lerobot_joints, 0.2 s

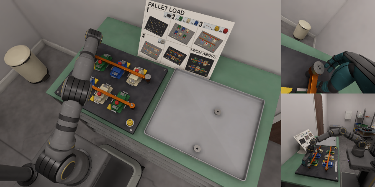R joints -1 54 32 62 -1 40 -45, 596 264 77, -1 0 -100, 50 87 0, 36, tips 13 15 104, 20 65 105, 5 62 105. Torso joints 541. Base. Camera 162 -325 869, 36 26 -90, 47 -88 -7
{"j1.pos": -1.0, "j2.pos": 54.4, "j3.pos": 32.4, "j4.pos": 62.3, "j5.pos": -0.7, "j6.pos": 40.2, "j7.pos": -44.7, "grip.pos": 44, "thumb_x.pos": 13.0, "thumb_y.pos": 15.2, "thumb_z.pos": 104.4, "index_x.pos": 20.2, "index_y.pos": 64.7, "index_z.pos": 105.3, "middle_x.pos": 5.1, "middle_y.pos": 62.4, "middle_z.pos": 105.1, "t1.pos": 541.3, "forward.pos": 0.0, "left.pos": 0.0, "turn_left.pos": 0.0}

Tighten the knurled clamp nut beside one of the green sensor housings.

{"j1.pos": -5.4, "j2.pos": 58.4, "j3.pos": 30.9, "j4.pos": 54.1, "j5.pos": -1.8, "j6.pos": 42.9, "j7.pos": -42.8, "grip.pos": 44, "thumb_x.pos": 13.2, "thumb_y.pos": 15.6, "thumb_z.pos": 104.4, "index_x.pos": 20.2, "index_y.pos": 62.7, "index_z.pos": 105.3, "middle_x.pos": 5.2, "middle_y.pos": 63.2, "middle_z.pos": 105.2, "t1.pos": 541.3, "forward.pos": 0.0, "left.pos": 0.0, "turn_left.pos": 0.0}
